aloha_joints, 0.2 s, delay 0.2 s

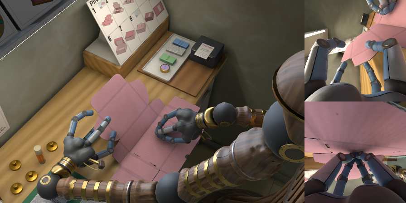R joints -15 -26 -16 119 -17 -44 -31, 490 2 823, 73 25 -64, 20 81 55, 0, tips 0 -7 179, 9 2 180, -1 10 181, -11 1 179. L joints 13 22 10 56 83 -110 -44, 658 153 916, 3 -100 3, -85 -4 -52, 90, tips 0 55 179, 54 0 179, 0 -55 179, -54 0 179. Torso joints 459. Base. Camera 122 736 1983, 32 -56 -77, -85 -53 4
[0.220, 0.388, 0.181, 0.972, 1.455, -1.914, -0.772, 0.46, 0.000, 0.055, 0.179, 0.054, 0.000, 0.179, 0.000, -0.055, 0.179, -0.054, 0.000, 0.179, -0.256, -0.458, -0.275, 2.081, -0.299, -0.774, -0.545, 0.00, 0.000, -0.007, 0.179, 0.009, 0.002, 0.180, -0.001, 0.010, 0.181, -0.011, 0.001, 0.179, 0.459, 0.000, 0.000, 0.000]

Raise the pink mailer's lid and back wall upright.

[0.219, 0.385, 0.181, 0.978, 1.455, -1.913, -0.771, 0.46, 0.000, 0.055, 0.179, 0.054, 0.000, 0.179, 0.000, -0.055, 0.179, -0.054, 0.001, 0.179, -0.341, -0.468, -0.115, 2.164, -0.083, -0.866, -0.748, 0.00, 0.000, 0.018, 0.162, -0.027, 0.000, 0.153, 0.000, -0.027, 0.153, 0.023, 0.000, 0.154, 0.459, 0.000, 0.000, 0.000]
